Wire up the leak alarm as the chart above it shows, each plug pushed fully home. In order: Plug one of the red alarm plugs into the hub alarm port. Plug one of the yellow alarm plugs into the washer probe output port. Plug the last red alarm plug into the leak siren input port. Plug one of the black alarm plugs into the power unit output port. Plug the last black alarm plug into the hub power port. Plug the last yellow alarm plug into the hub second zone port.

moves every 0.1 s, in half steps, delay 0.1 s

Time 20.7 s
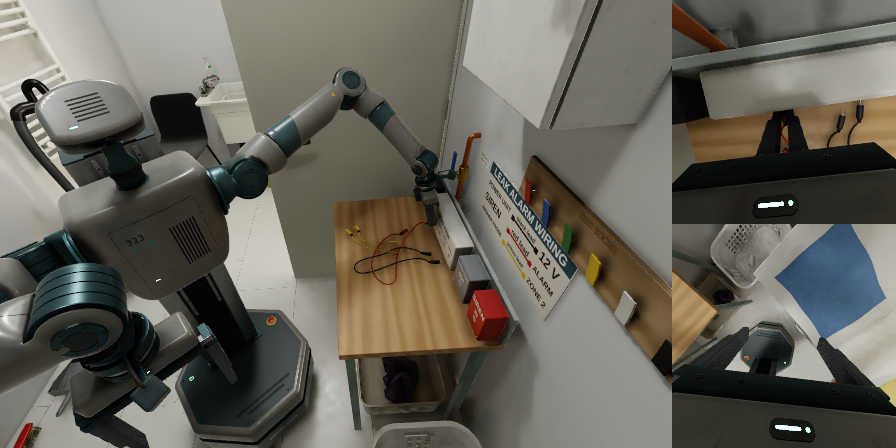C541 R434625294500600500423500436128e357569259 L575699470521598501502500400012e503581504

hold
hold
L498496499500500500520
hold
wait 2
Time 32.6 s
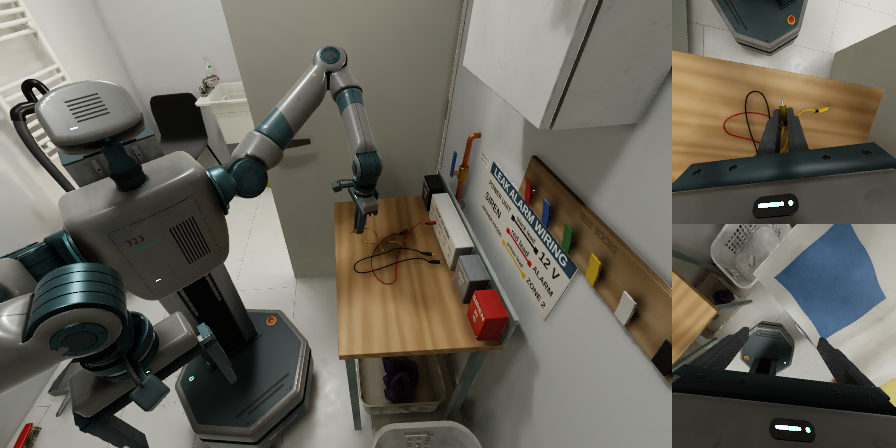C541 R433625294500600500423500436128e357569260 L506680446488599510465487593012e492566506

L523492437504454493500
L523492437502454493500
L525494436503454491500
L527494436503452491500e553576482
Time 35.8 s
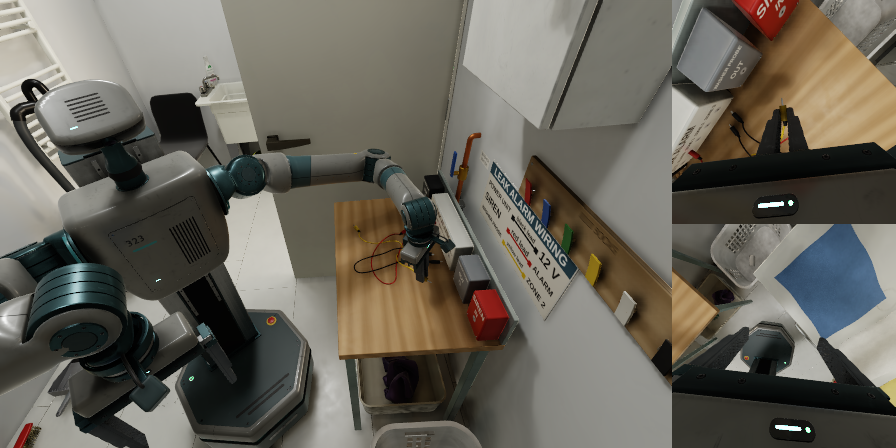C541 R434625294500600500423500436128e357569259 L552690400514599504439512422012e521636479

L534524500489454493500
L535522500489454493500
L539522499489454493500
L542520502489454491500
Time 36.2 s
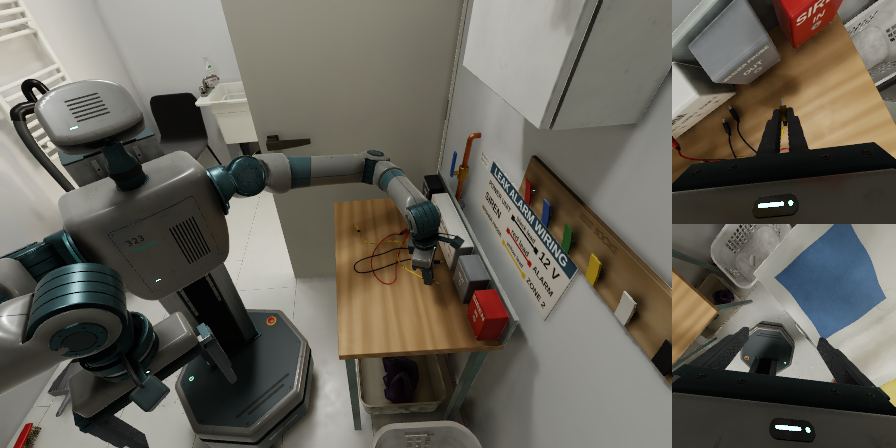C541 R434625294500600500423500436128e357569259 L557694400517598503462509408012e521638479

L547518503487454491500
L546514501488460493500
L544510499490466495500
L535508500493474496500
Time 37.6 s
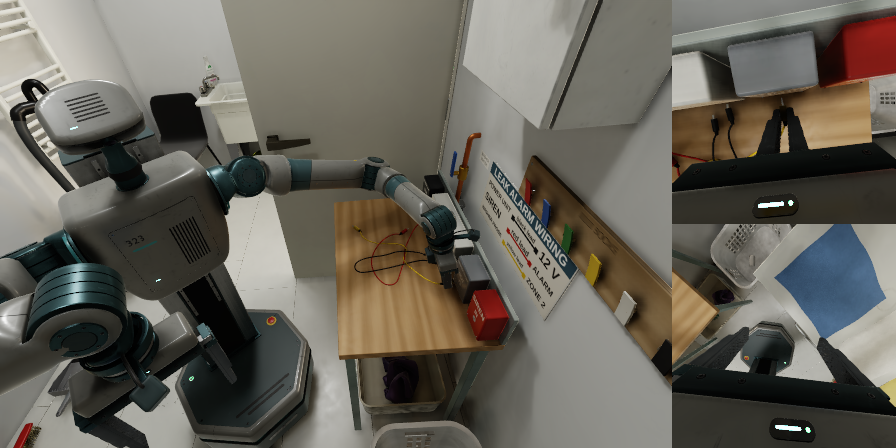C541 R434625294500600500423500436128e357569259 L571699400523597500501500400012e520643477

L508496500
L508498500
L508496500
L508496500
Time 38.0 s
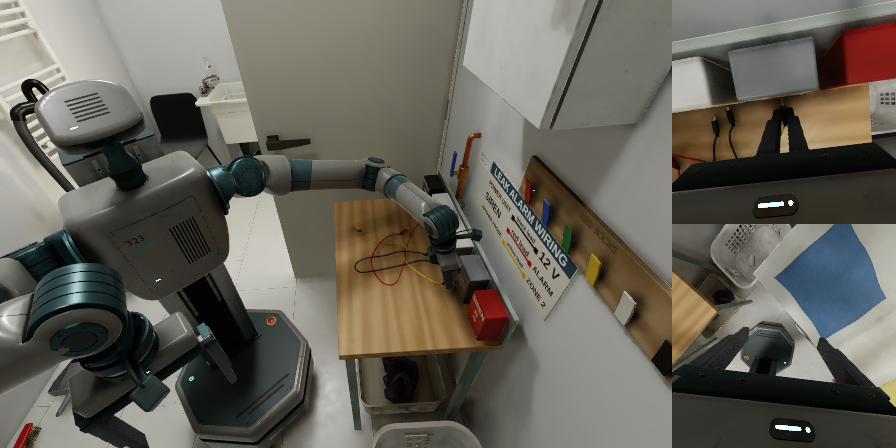C541 R434625294500600500423500436128e357569259 L573699400523597501501500400012e521643476

L506496500
hold
L502498499
L502498499
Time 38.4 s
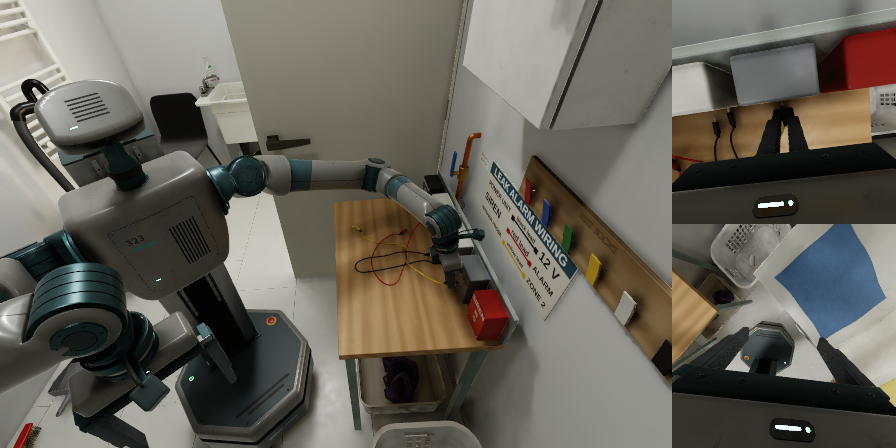C541 R433625294500600500423500436128e357569259 L574699400523597501501500400012e521643475

hold
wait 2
L504498501
L508498500
L511498501
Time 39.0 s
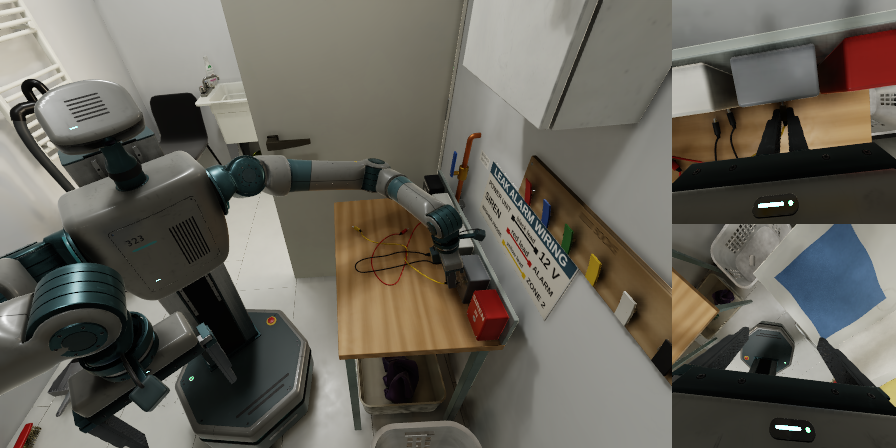C541 R433625294500600500423500436128e357569259 L574699400522597501501500400012e521643475

L510498499
L513498500
L515498500
L516498499
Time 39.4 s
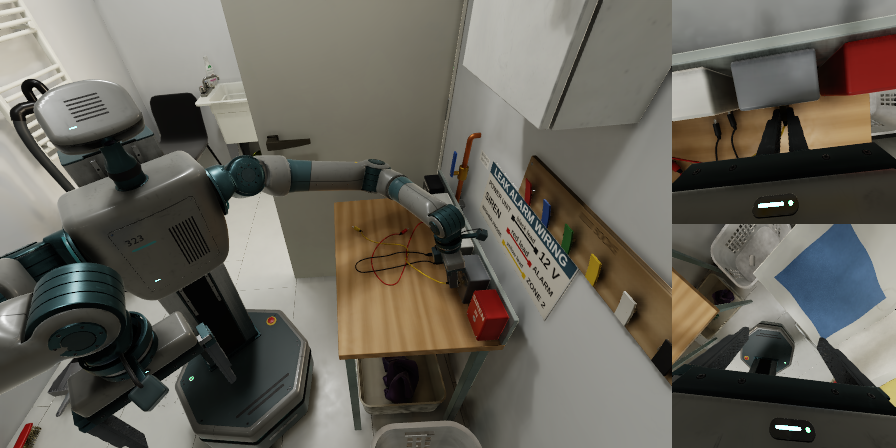C541 R433625294500600500423500436128e357569259 L575699400522598501501500400012e521644474

L516498499
L513498500
hold
hold
hold
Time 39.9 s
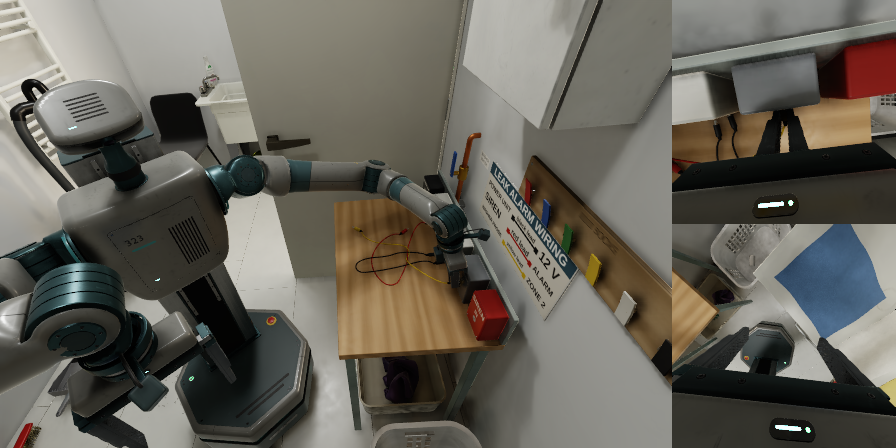C541 R433625294500600500423500436128e357569260 L576699400521598501501501400012e521644473

L508498500
L504498501
L502498499
L500498500
L498498501
hold
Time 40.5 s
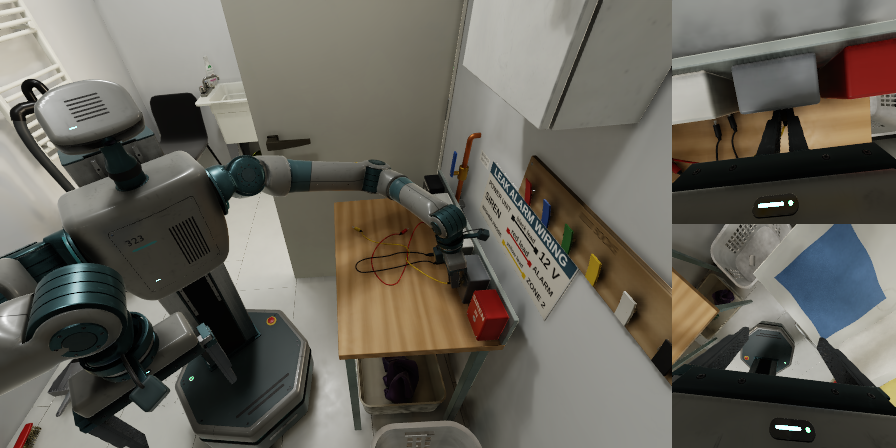C541 R434626294500600500423500436128e357569259 L576699400522597501501501400012e521644474

hold
hold
L498498501499500498520
hold
hold
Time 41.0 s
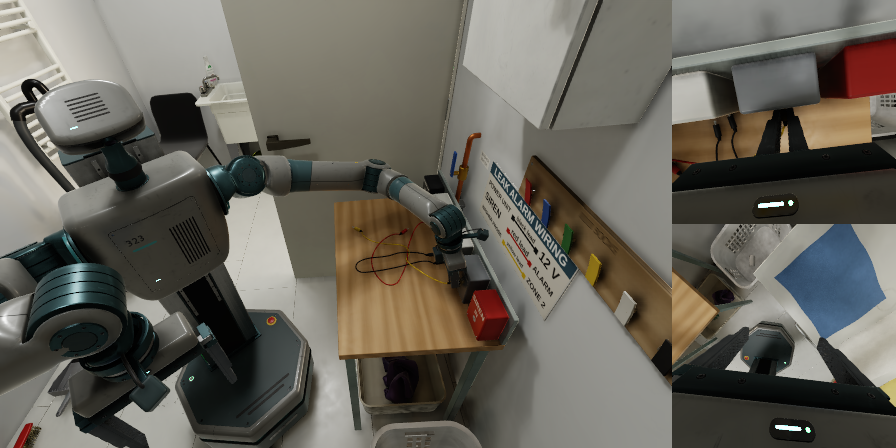C541 R434625294500600500423500436128e357569259 L577699400523597501501500400016e521643474

hold
hold
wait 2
L492482500
L486466502
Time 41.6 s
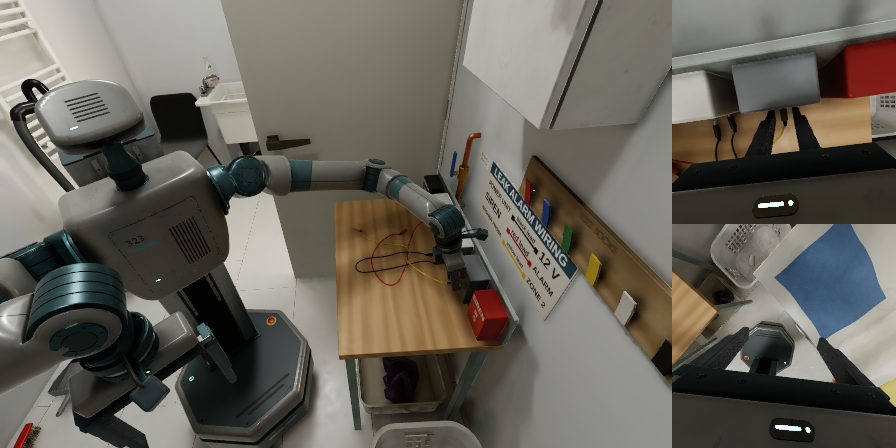C541 R434625294500600500423500436128e357569259 L577699400523597500501500400032e521643475

L472448512500496500500
L461440529501492502500
L453448554501484502500
L453460575499478502500
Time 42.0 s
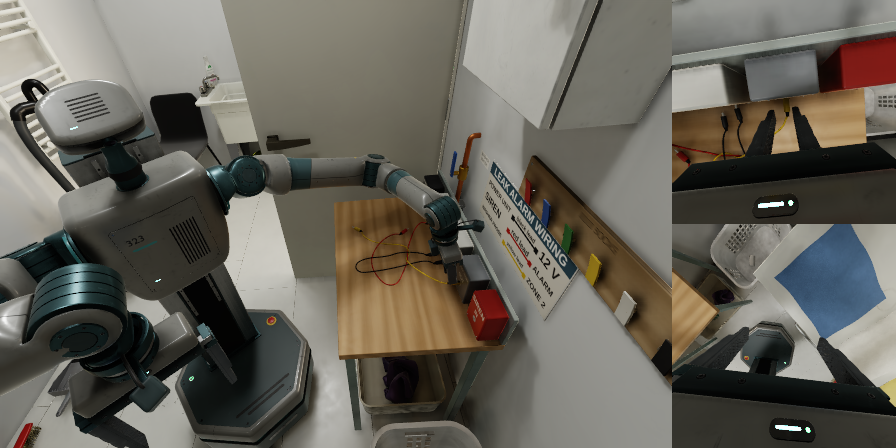C541 R434626294500600500423500436128e357569259 L572692402523597501504500400032e521640477

L458474590499474502500
L462482597499472504500
L465484598499472504500
L466486596501472504500e468322560
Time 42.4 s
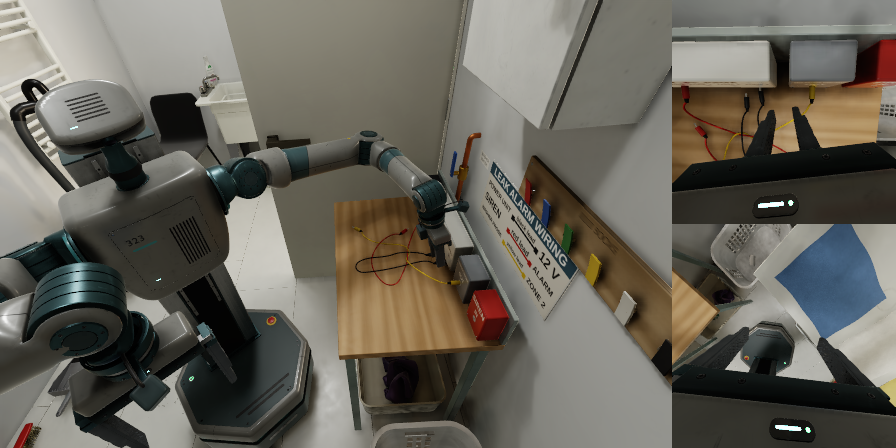C541 R434625294500600500423500436128e357569259 L566688417522598504518500402032e517626490

L464488596501472502500e465318542
L464494596501472502500
L463498599499474502500
L463506599499476502500
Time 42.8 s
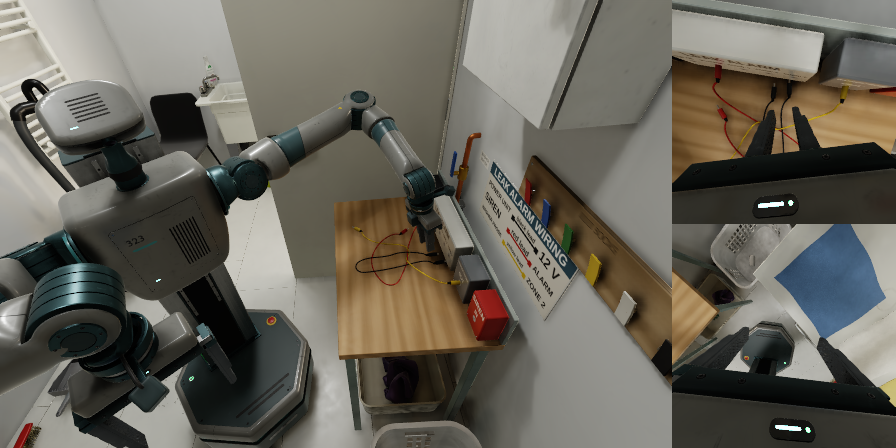C541 R433625294500600500423500436128e357569260 L561686432520598507533500406032e511596499

L465512598499478502500
L464518596501478502500
L465522594500478500500
L467528593500480500500
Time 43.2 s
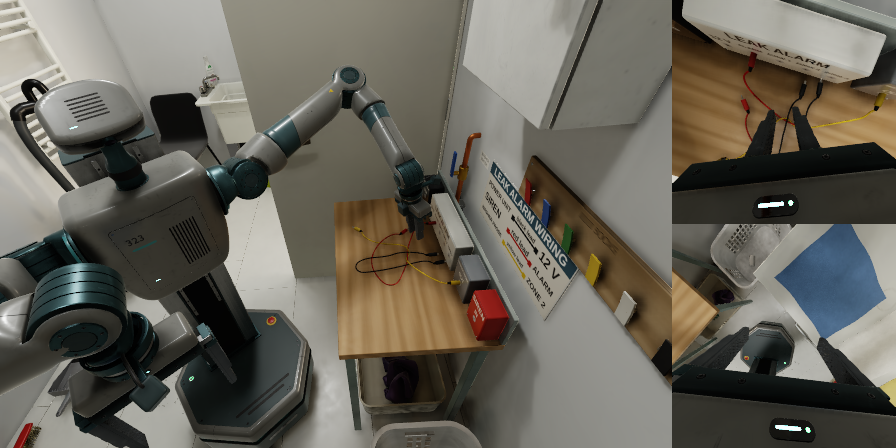C541 R434625294500600500423500436128e357569259 L555690450518598510547500412032e502576502

L471532592500480500500
L476536588500480500500
L481538577502480499500
L487536562502482499500
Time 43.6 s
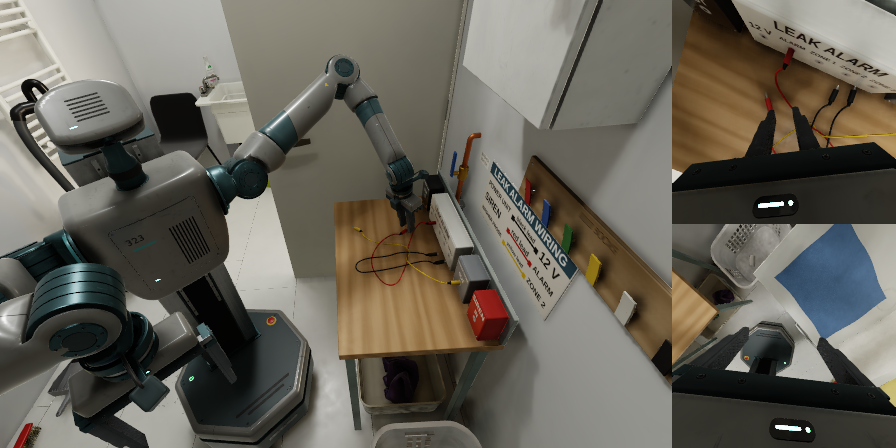C541 R433625294500600500423500436128e357569259 L551695463517598511555500417032e499572504

L492530542
L496524528500492500500
L498516515
L498508509500496500500
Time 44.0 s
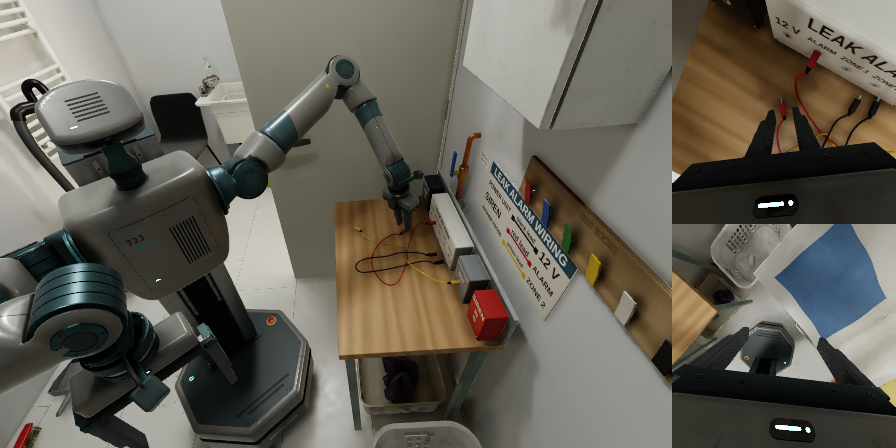C541 R434626294500600500423500436128e357569259 L550700470516598512561500421032e498572504

hold
hold
hold
L498506499
L499516496
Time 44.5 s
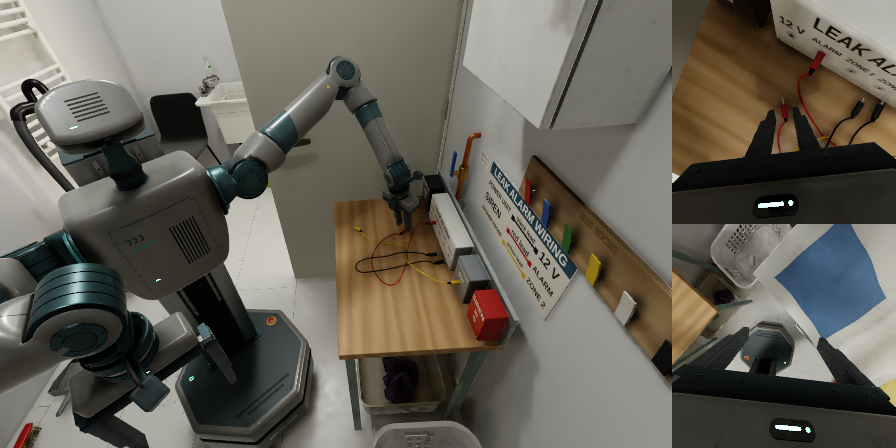C541 R434626294500600500423500436128e357569259 L550701471516598513562500422032e499573504

L499526498
L498530499
L498528501
L498522499
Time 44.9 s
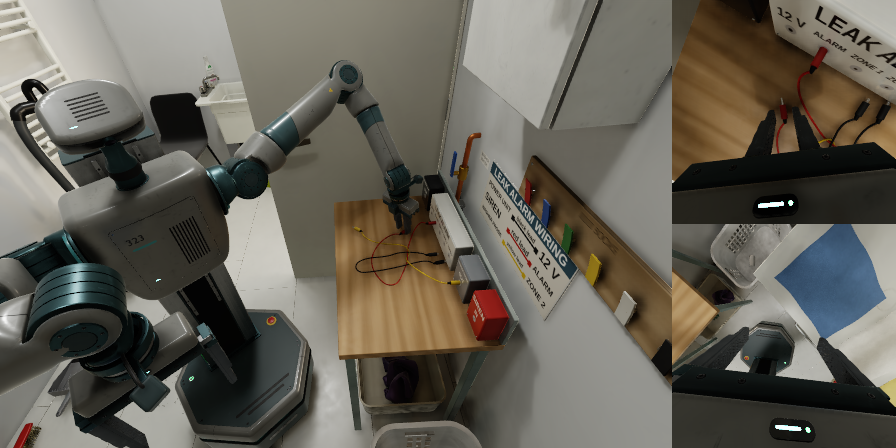C541 R434625294500600500423500436128e357569259 L550706470516598513562500422032e501576504

L500514500
L498508501
L498504501
hold
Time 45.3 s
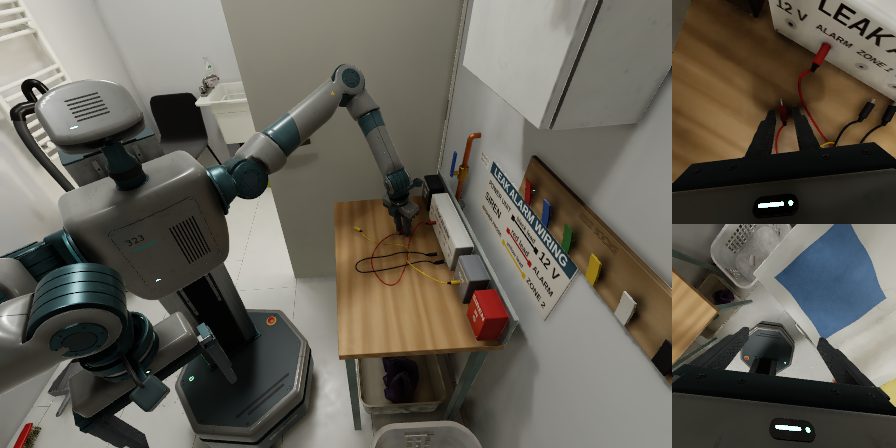C541 R434625294500600500423500436128e357569259 L550708470516598513562500422032e502578504

hold
L498498501500500500468
hold
hold
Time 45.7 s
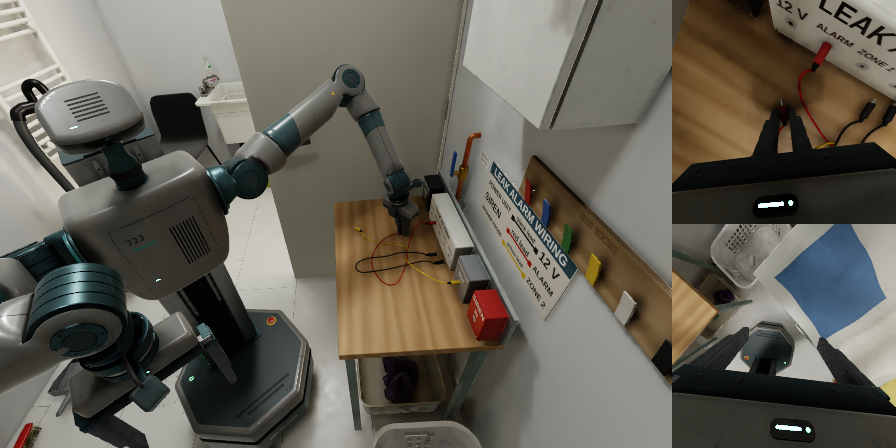C541 R434625294500600500423500436128e357569259 L550709470516598513562500422013e502579504

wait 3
L494480500498496501500
L487462500499492502500
L471440502495482506500
L456432505493474511500
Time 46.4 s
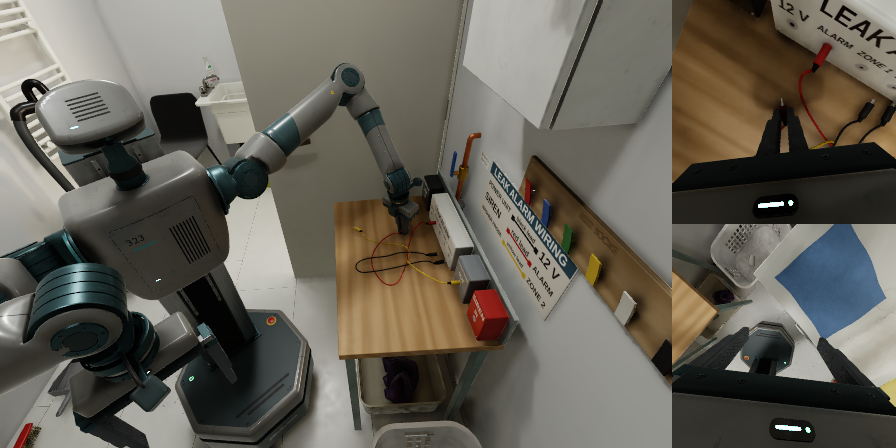C541 R434626294500600500423500436128e357569259 L550707470515598513563500423012e501577504

L434436509491466513500
L414448513492462515500
L400464515493460517500
L392474516494460516500
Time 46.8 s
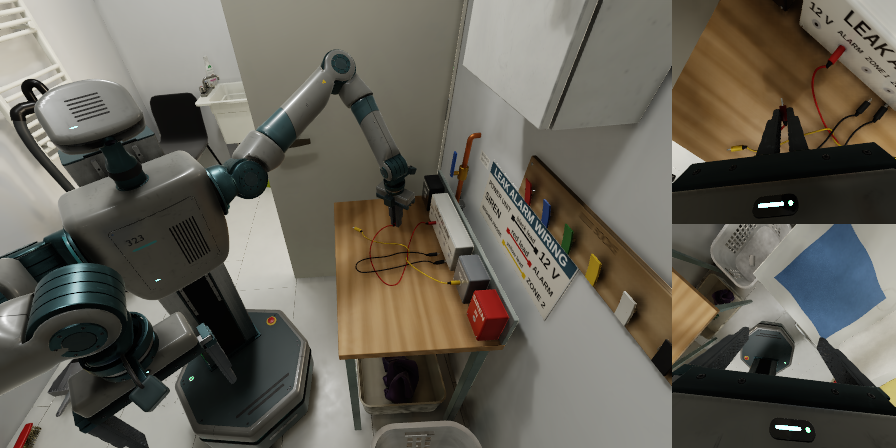C541 R433625294500600500423500436128e357569259 L541697471508599511575501434012e495567505

L389482514495462518500
L388486511497464518500
L388490502495466518500
L389492492495466518500
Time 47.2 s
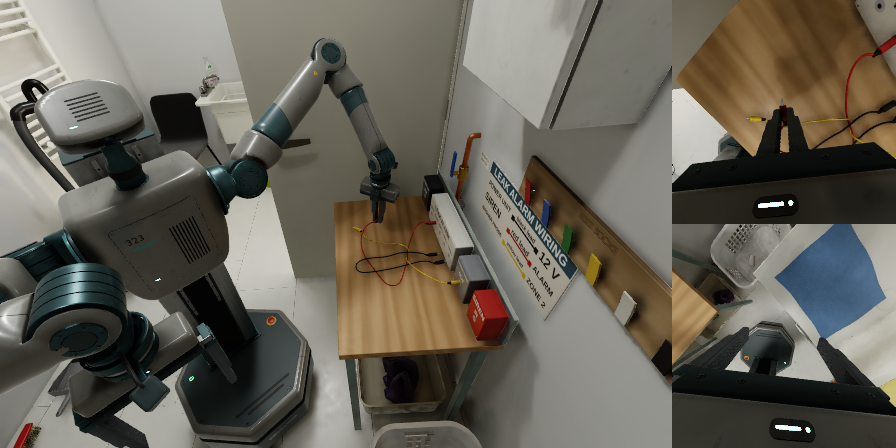C541 R433625294500600500423500436128e357569259 L524693474497600508587507452012e488560506

L390496474495468518500
L394500461496470520500
L400502446496474520500
L408504436495478518500e516518499
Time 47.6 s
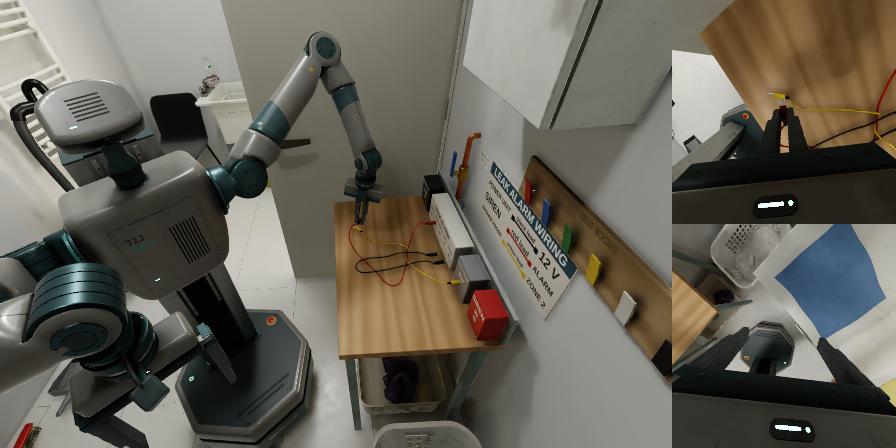C541 R433625294500600500423500436128e357569259 L506693471486599504594515469012e485556506

L417502427494480516500
L426502420496484516500
L443500413496490514500
L457500404497498511500
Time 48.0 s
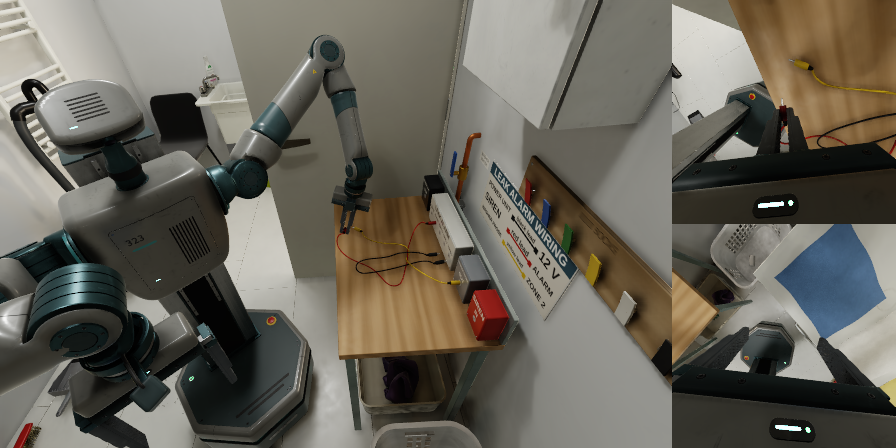C541 R433625294500600500423500436128e357569259 L491694458475597499595525481012e490560505

L470500398495506510500
L478498398494514508500
L484498396492518507500
L488496397491522505500
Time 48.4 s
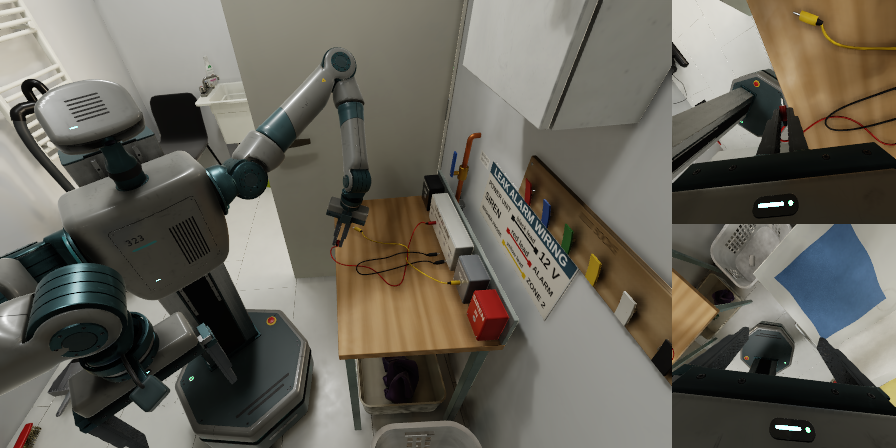C541 R434626294500600500423500436128e357569259 L486694444470595498593529478012e498568503

L494496395490522503500
L498496396490524501500
L504494396489526499500
L511492397491528497500
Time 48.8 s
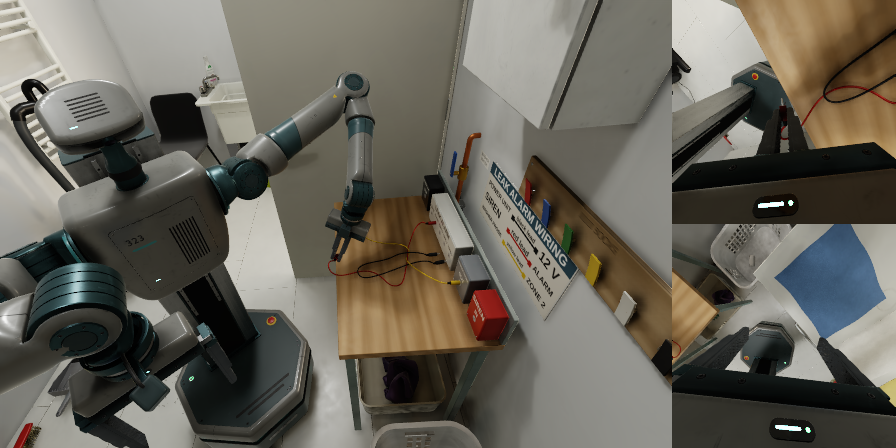C541 R434625294500600500423500436128e357569259 L485693426467594498589530465012e507586501

L520484398489530493500
L527478402490532488500
L535472406490534486500e536682418
L539468409491536484500
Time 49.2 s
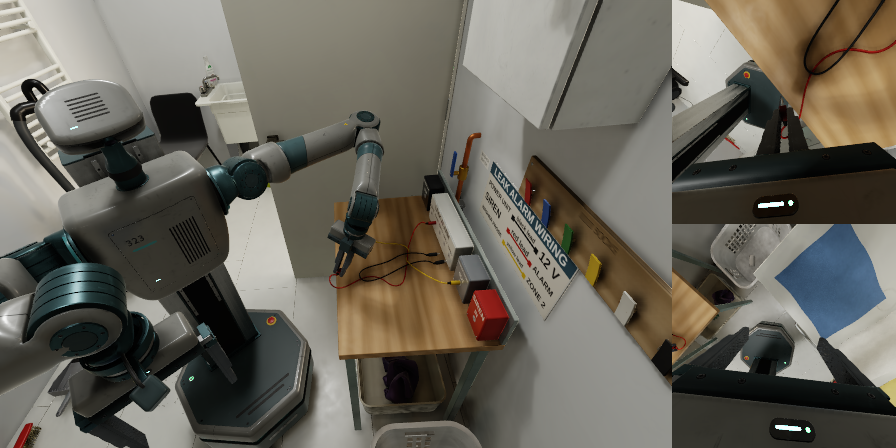C541 R434625294500600500423500436128e357569259 L489691408470595497581524447012e516623492

L544464410491536484500
L547464413493538483500e537586380
L554468415493538483500e537546387
L559472418494540481500e538512397
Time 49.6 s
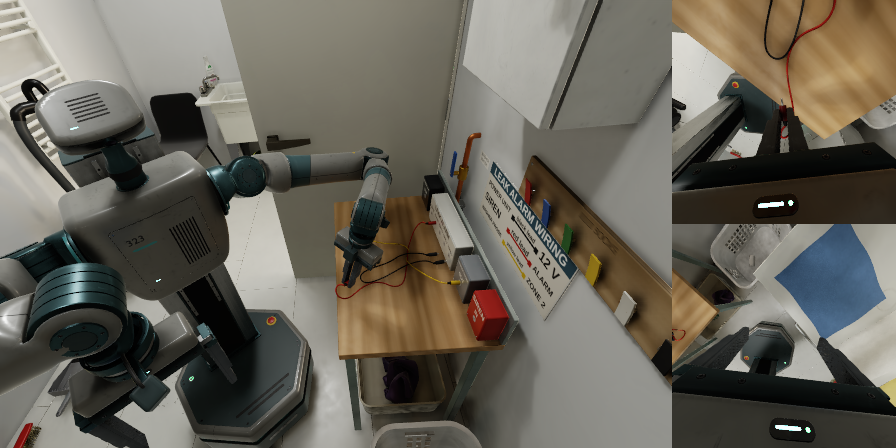C541 R434625294500600500423500436128e357569260 L496686395477597498572516432012e521638479

L566476420495538483500e536490412
L571478424495536483500e533474421
L580480432497534482500e528470433
L584482437497534482500e524468441
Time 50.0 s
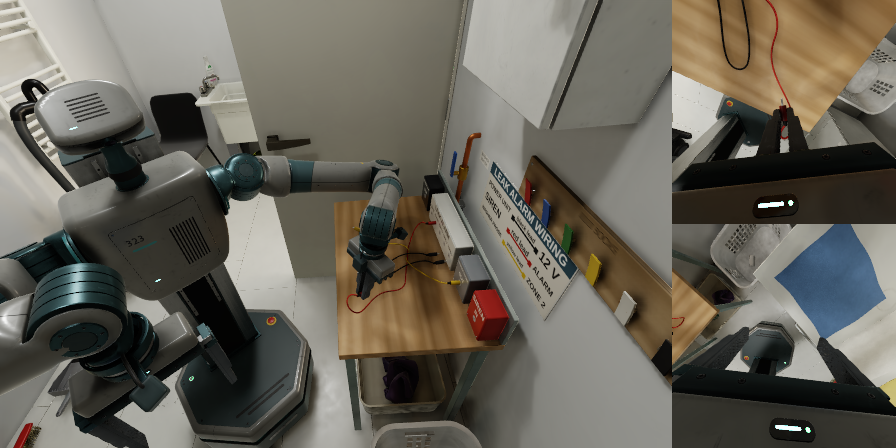C541 R434626294500600500423500436128e357569260 L506683382485599500556508417012e527638463

L590484444497534482500e519468446
L593484449499532482500e516476449
L598486458499532482500e513478459
L598490466501532481500e511474467
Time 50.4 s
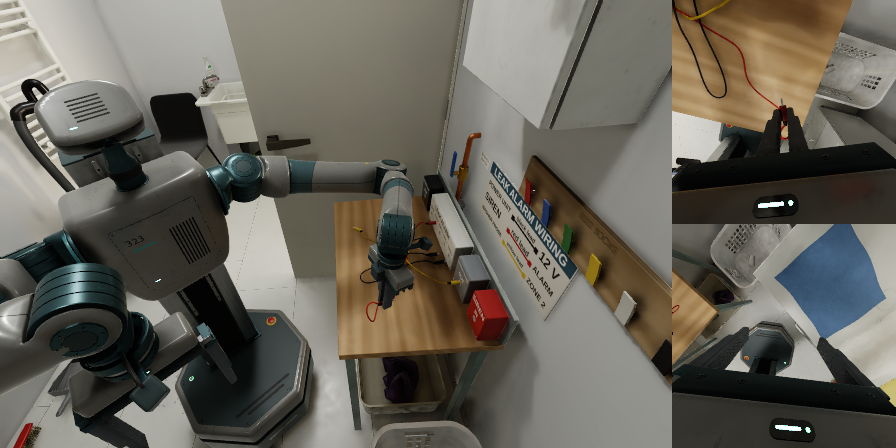C541 R434625294500600500423500436128e357569260 L523680371496600500538502407012e531632452

L601502480501532481500e507476483
L600516491501532481500
L596536500501532481500
L592550506501530481500
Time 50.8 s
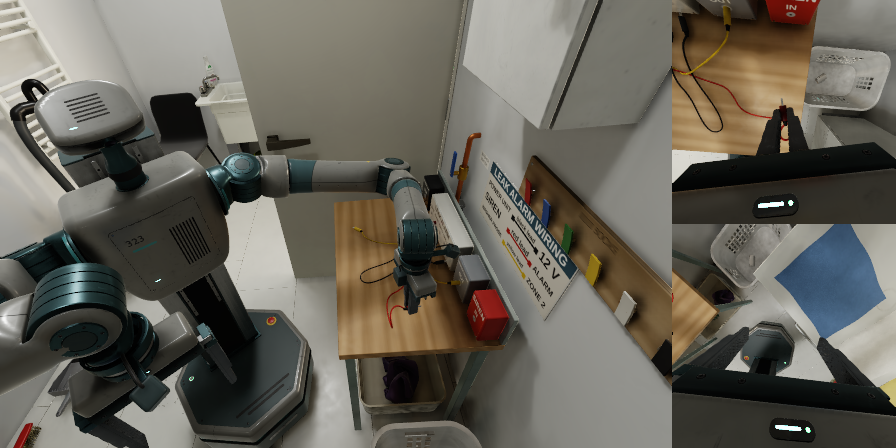C541 R434625294500600500423500436128e357569260 L538680367504600501522500403012e532629450

L588560507501526483500
L585562506502522485500
L585562506502516487500
L585558504502512487500
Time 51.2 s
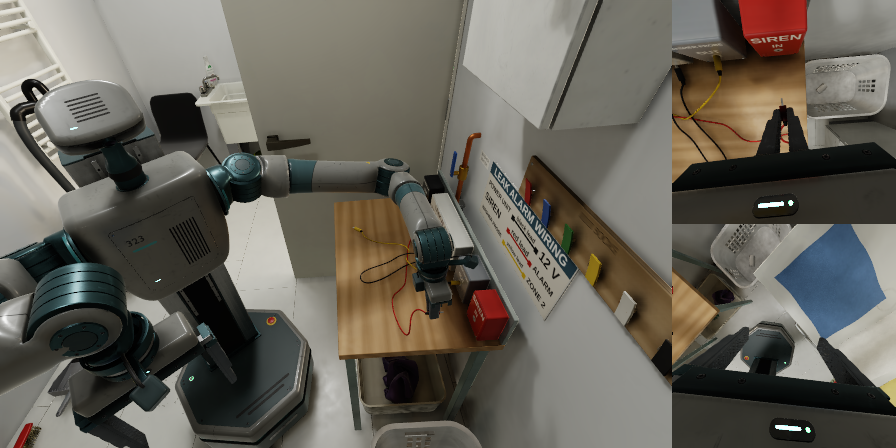C541 R434625294500600500423500436128e357569260 L553689368513599500507500400012e531631451

L578546504501506489500
L568532503500502492500
L551520502498500494500
L534510500
